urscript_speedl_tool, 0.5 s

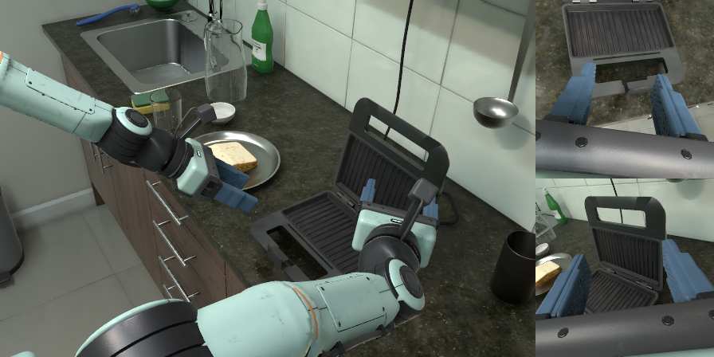R 190 490 606, 27 16 95, 95 8 -29, 74. L -37 578 730, 78 61 16, 23 -4 -97, 58. Camera 1630, 0 60 80, 100 -1 0

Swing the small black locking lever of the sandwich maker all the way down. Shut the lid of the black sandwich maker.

speedl(in_tool([-0.023, 0.058, 0.176, -0.19, -0.03, 0.05]), a=5) # right
rq_move(54) # right
speedl(in_tool([-0.077, 0.077, 0.084, 0.41, -0.02, -0.25]), a=5) # left
rq_move(98) # left
